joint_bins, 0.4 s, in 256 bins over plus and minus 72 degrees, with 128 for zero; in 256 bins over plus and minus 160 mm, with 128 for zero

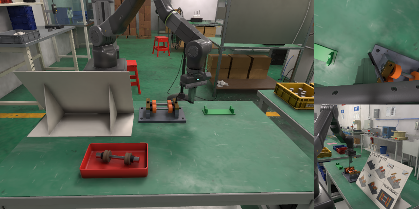R joints -46 62 60 0 59 -155, 550 415 105, 0 0 -100, 36 -93 0, 0. Torso joints 532. Base. Camera 1335 141 504, -88 13 -46, 14 99 2

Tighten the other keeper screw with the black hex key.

136 127 130 128 127 130 0 128 128 128 128
